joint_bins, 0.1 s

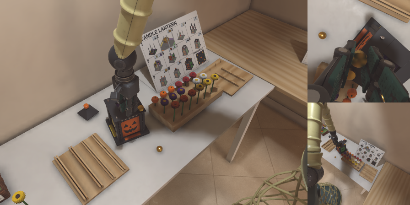R joints 126 4 -1 108 -6 -18 -56, 693 -257 212, 0 0 -100, 85 -53 0, 21. Torso joints 843. Base. Camera 502 324 878, 11 -68 -73, -99 -16 0

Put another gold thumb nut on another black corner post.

125 133 134 121 111 122 106 27 128 128 128 128
